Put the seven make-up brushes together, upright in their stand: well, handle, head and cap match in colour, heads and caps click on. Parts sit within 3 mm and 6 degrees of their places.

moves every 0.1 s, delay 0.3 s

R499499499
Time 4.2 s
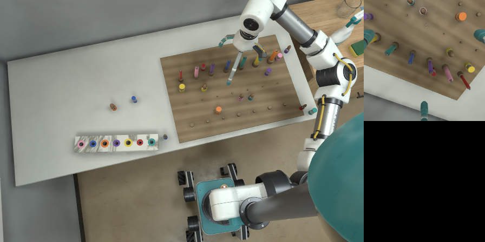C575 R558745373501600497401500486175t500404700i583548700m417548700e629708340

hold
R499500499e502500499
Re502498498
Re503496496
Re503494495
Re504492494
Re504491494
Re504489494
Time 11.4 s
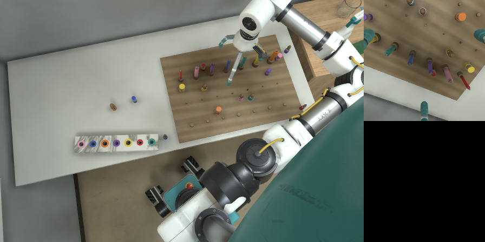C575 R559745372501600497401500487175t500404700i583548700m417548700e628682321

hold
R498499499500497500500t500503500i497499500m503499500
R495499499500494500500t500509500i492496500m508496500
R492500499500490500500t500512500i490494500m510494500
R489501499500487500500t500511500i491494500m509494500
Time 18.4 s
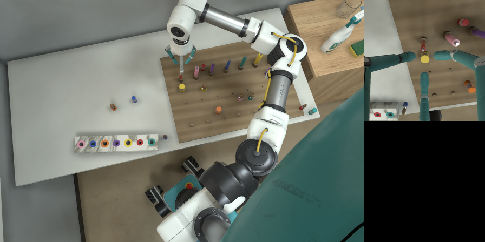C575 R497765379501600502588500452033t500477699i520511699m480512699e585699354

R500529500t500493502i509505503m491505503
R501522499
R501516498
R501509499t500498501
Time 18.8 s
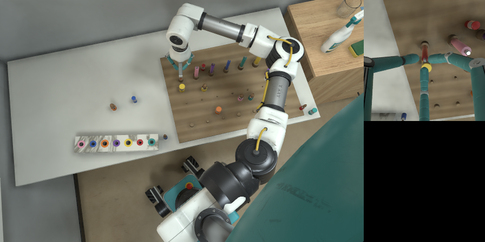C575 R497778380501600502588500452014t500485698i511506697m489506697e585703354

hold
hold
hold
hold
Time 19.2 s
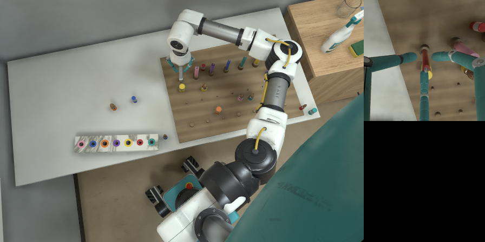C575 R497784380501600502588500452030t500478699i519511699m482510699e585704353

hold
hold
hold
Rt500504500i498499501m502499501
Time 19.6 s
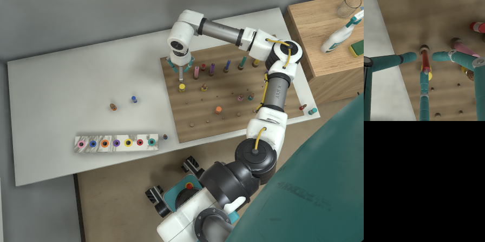C575 R497784380501600502588500452030t500478700i519511699m481510699e585704353

Rt500505500i497498501m504498501
Rt500505500i496498500m504498500
Rt500505500i495497500m506497500
Rt500505500i495497500m505497500
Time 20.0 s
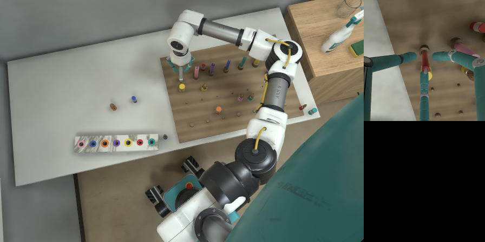C575 R497784380501600502588500452028t500480700i518510700m482510700e585704353

Rt500505500i495497500m505497500
Rt500505500i495497500m505497500
Rt500505500i495497500m505497500
Rt500501499i498499499m502499499
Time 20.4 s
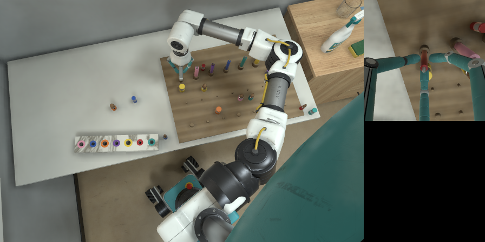C575 R497784380501600502588500452014t500487700i512507700m489507700e585704353

Rt500509496i489493494m512493494
Rt500516493i479488490m521488489
Rt500521491i474485487m526485486
Rt500520492m525485487
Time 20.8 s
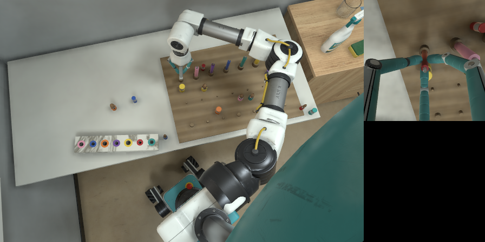C575 R497784380501600502588500452008t500490699i510505700m491505700e585704353

hold
Rt500518493
R499496498
R499494498
R500491498
R500490498
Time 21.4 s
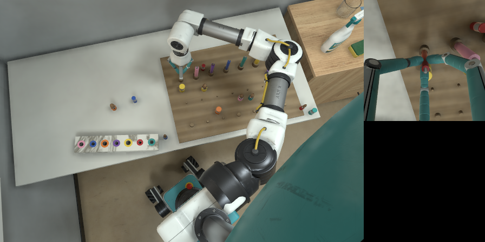C575 R497784380501600502588500452006t500491698i509505699m492505699e585704353

R500488499
R500486499i474486488
R500484499
R500483498
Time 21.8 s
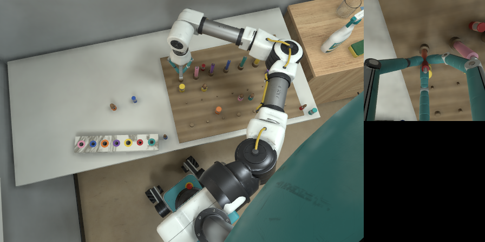C575 R497781380501600502588500452006t500491698i509505699m492505699e585703354

R500481498
R499479498
R497472494
R494467487
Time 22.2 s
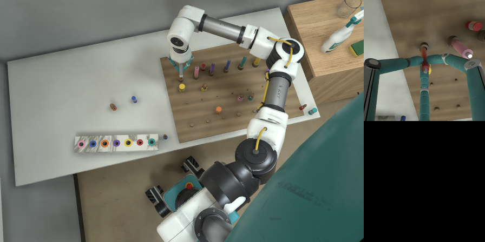C575 R497777380501600502588501452006t500491698i509505699m492505699e585702354

R486467475i473487487m526486487
R479474463
R473484453
R470493448
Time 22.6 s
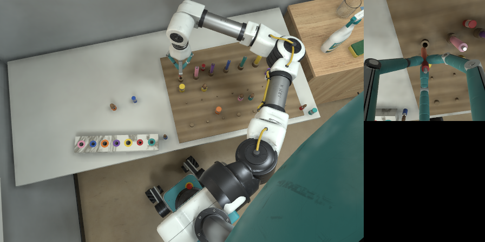C575 R496767377501600502588501452006t500491698i509505699m492505699e584699355

R469497446e473504507
R470498445
R471498445
R472499445
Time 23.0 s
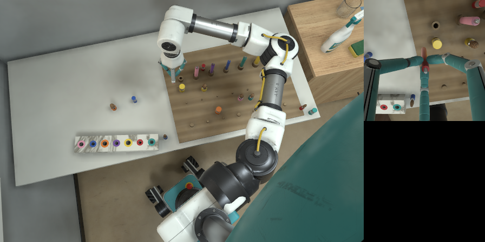C575 R486762363501600503588501452006t500492698i509505699m492505699e576700357

R471500446
R471500446
R471499446
R471499446
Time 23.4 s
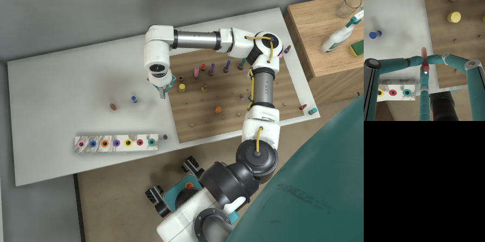C575 R476762345501600503588501452006t500492698i509505699m492505699e563702360

R470499446e451501499
R469499446e449491498
R469499446
R471500448
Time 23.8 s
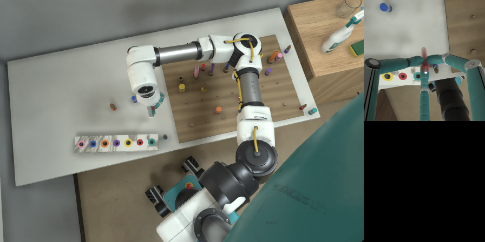C575 R466762327501600503588500452006t500492698i509505699m492505699e545705360

R475506456
R481512466
R488517479
R494517489
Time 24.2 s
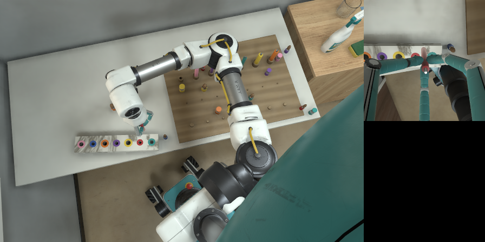C575 R455763309501600503588500452006t500492698i509505699m492505699e527703358

R498511496
R500505498
hold
hold
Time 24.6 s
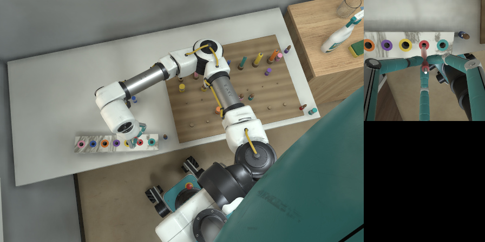C575 R450768303501600502588500452006t500492698i509505699m492505699e522706356

hold
R500503499
R500506499500500499500
R499509499
R499509499500500498500
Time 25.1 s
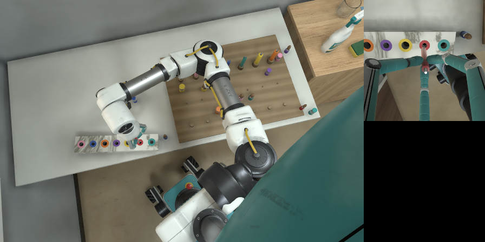C575 R450769303501600502588500452006t500492698i509505699m492505699e522707356

R499510499
R500510499499500498500t500517494i472487487
R500510499
R500509499
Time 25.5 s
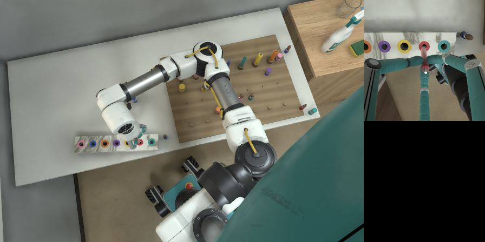C575 R450772303502600502588499452006t500492698i509505699m492505699e522709356

R500506499500500499500
hold
hold
hold
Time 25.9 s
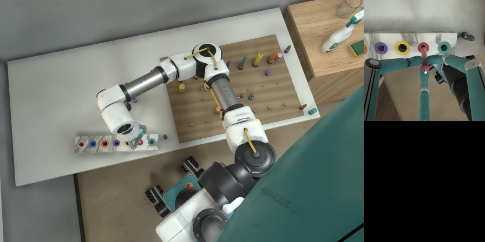C575 R450776303504600501588497452006t500492698i509505699m492505699e522710355

R498499499
R497499500
hold
hold
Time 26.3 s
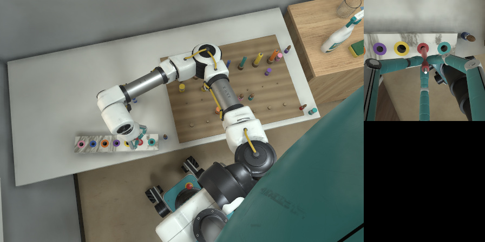C575 R451777303505600501588497452006t500492698i509505699m492505699e522710355

Rm527487487
hold
hold
R500500498
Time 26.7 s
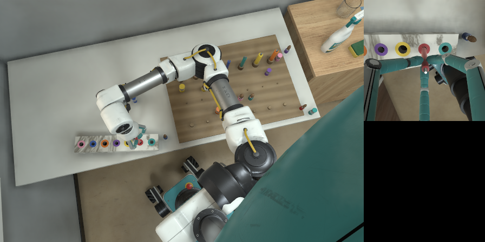C575 R450777303504600501588497452006t500492698i509505699m492505699e521710355

R501501498
R501502499
R501502499
R500503499
R500503499
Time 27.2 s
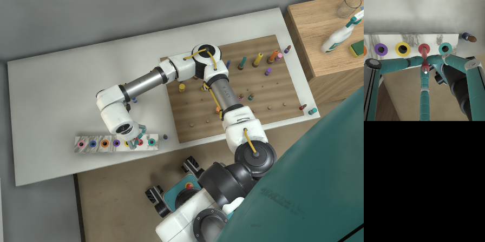C575 R450777303504600501588497452006t500492698i509505699m492505699e522711355

R500504499
R499504499
R500505499
R500506499
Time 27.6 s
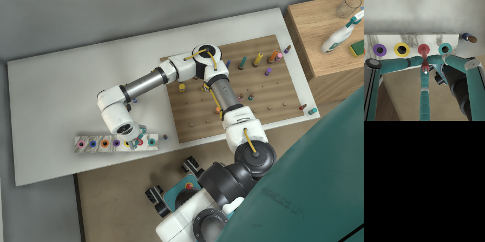C575 R450778303504600501588497452006t500492698i509505699m492505699e522711355

R500507499
R500508499
R499507499
R499506498
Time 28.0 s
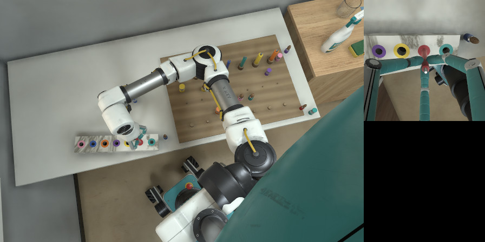C575 R450780303504600501588497452006t500492698i509505699m492505699e522712355

R499504498
hold
R500501498
hold
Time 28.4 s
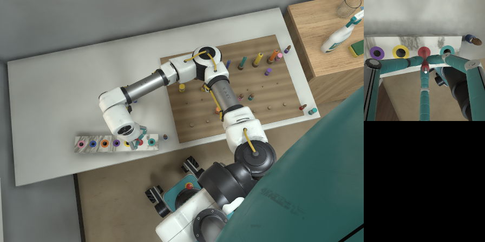C575 R450783303505600501588496452006t500492698i509506699m492505699e522714354

hold
hold
Rt500512496i479490490m520490491
Rt500504499i493496498m507496498
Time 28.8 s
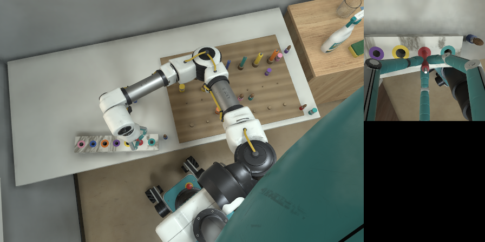C575 R450784303504600501588497452006t500492698i509506699m492505699e522714354

Rt500499500i501500500m499500500
Rt500499500i501501500m499501500
Rt500498500i501501500m499501500
Rt500498500i501501500m499501500
Rt500495500i505503500m495503500
